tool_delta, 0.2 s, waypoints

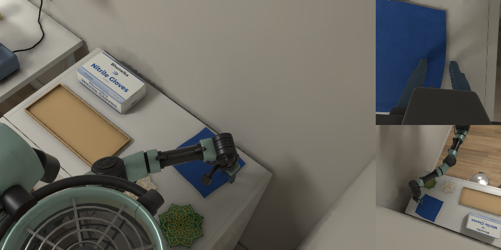R 213 1206 624, 18 97 17, 67 0 -74, 35. Camera 1233, 6 83 55, 100 -8 0

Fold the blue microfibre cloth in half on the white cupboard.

R499500503500500500500
